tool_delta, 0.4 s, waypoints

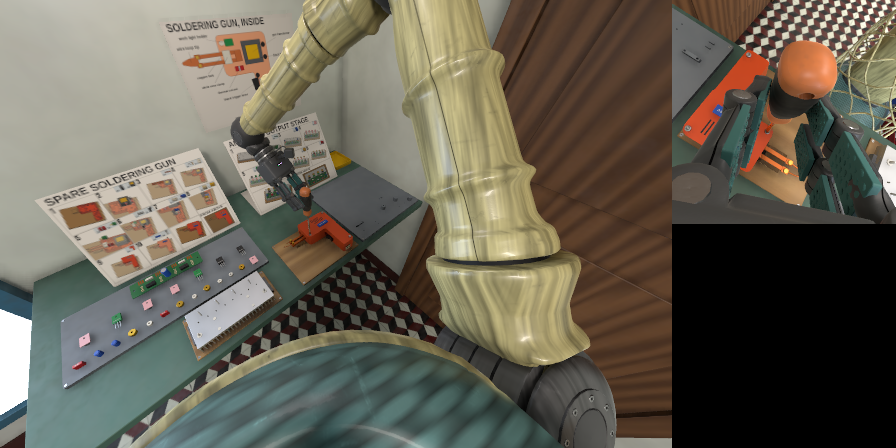R -107 448 518, 57 74 -35, -52 0 -86, 33. Base. Head -27 47. Camera 1454, 0 73 68, 100 0 0

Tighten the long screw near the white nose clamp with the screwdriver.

R500492503464499542467 B500500500 E501500
